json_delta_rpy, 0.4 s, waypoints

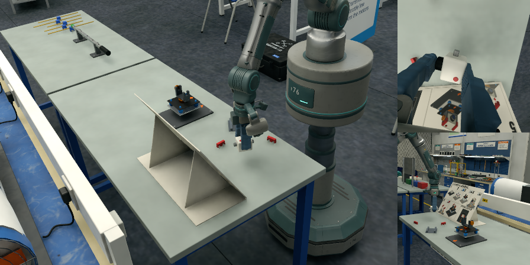R 583 167 91, 1 0 -100, 38 93 1, 55. Base. Camera 1262 1044 915, -41 -72 -56, -83 55 -9

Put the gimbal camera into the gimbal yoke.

{"arm": {"position": {"x": 2.0, "y": -140.3, "z": 83.0}, "rotation": {"roll": -0.3, "pitch": 0.3, "yaw": -21.3}, "grip": 0.51}, "base": {"forward": 0.0, "left": -0.1, "turn_left": 0.0}}
